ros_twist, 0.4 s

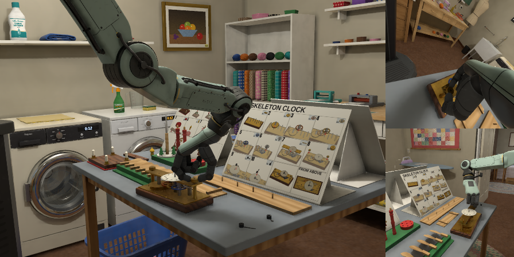R 508 -96 75, 0 -1 -100, -23 97 -1, 8, tips 22 36 128, 24 74 130, 8 52 89, -13 48 79. Base. Camera -456 -642 415, 86 49 -16, 49 -87 -3

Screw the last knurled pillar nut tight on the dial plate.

twist: {linear: {x: 0.000, y: -0.005, z: -0.001}, angular: {x: 0.01, y: 0.01, z: -1.64}}
gripper: {position: 0.000}
thumb: {thumb_x: 0.002, thumb_y: 0.010, thumb_z: -0.003}
index: {index_x: 0.005, index_y: -0.013, index_z: -0.004}
middle: {middle_x: 0.000, middle_y: 0.000, middle_z: -0.013}
ring: {ring_x: 0.000, ring_y: 0.000, ring_z: -0.010}
cmd_vel: {linear: {x: 0.000, y: 0.000}, angular: {z: 0.000}}
